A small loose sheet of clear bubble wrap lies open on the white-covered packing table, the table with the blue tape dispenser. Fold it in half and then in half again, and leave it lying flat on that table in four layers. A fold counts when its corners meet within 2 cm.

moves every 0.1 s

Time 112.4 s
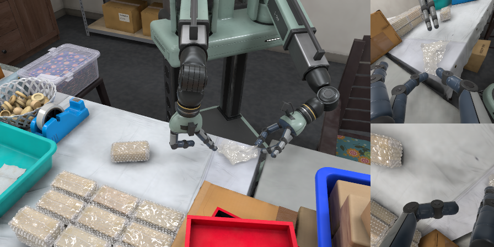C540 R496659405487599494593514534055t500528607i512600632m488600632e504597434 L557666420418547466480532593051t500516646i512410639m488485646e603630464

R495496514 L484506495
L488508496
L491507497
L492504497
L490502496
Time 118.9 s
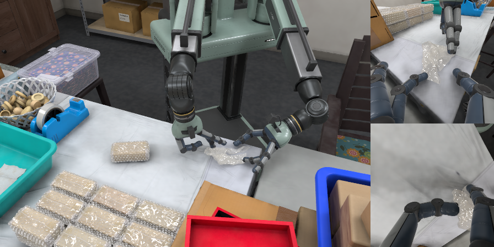C540 R504671414514599495592489536044t500528605i512575646m488604628e498607442 L544668413414546476478509597088t500552646i512410639m488484646e595632451

Lt500505499
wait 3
R500501500
R499502500
R497502499
R495502498
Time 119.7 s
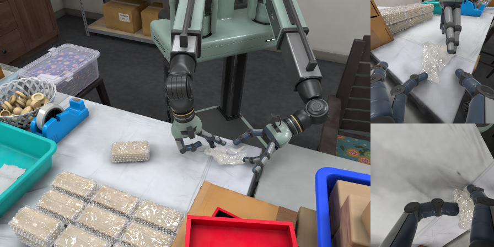C540 R504671414514599495592489536045t500528605i512576646m488604628e498607442 L544668413414546476478509597091t500555646i512410639m488484646e595632451

R493502498
R492501497
R491501497
R491500497
R491500497
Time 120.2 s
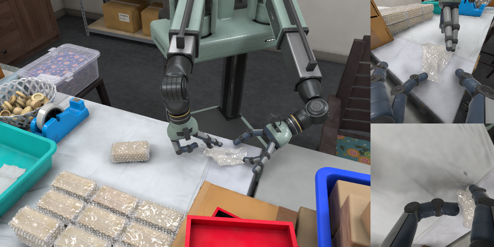C540 R501672413514599495592489536046t500528605i512579645m488604628e495607440 L544668413414546476478509597091t500555646i512410639m488484646e595632451

R492500497
R494500498
hold
hold
hold
hold
